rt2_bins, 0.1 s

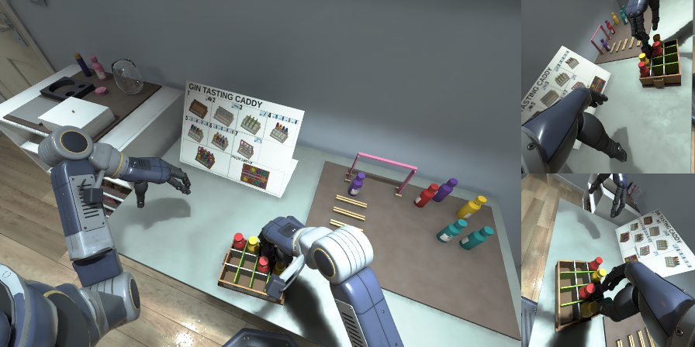R 329 2 148, -1 2 -100, 72 69 1, 30, tips 15 24 125, 24 70 125, 6 70 125, -10 40 66, -22 40 59. L 428 300 183, 0 0 -100, -50 87 0, 96, tips 15 12 123, 21 -106 124, 4 -106 125, -13 -107 122, -28 -104 102. Base. Camera 109 11 711, 63 8 -78, 12 -99 0

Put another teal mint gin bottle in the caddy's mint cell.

0 133 111 129 128 128 122 172 128 128 128 128 128 128 128 129 128 128 128 128 128 128 128 128 128 128 128 128 128 0 128 128 128 128 128 128 128 128 128 128 128 128 128 128 128 128 128 128
